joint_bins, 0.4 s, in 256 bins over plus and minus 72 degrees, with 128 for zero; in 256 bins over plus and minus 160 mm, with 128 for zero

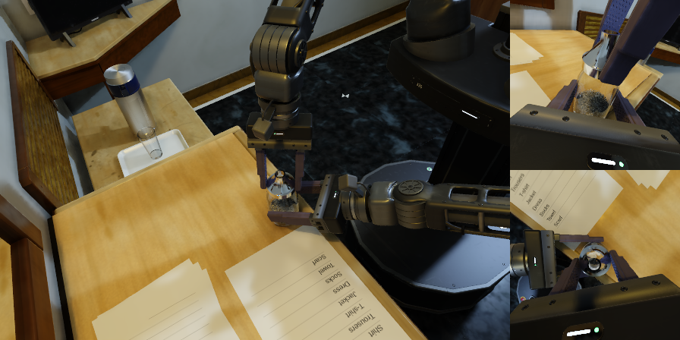R joints -14 50 5 77 -25 53 -21, 617 -18 111, 12 10 -99, 79 -61 3, 56. L joints 51 82 53 106 -21 -7 -81, 620 -22 40, 59 -73 -35, -78 -63 1, 65. Torso joints 530. Camera 823 354 624, -26 -62 -74, -86 50 -11

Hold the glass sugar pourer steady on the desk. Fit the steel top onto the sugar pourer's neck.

128 131 128 123 129 134 127 109 128 128 128 128 128 128 128 129 128
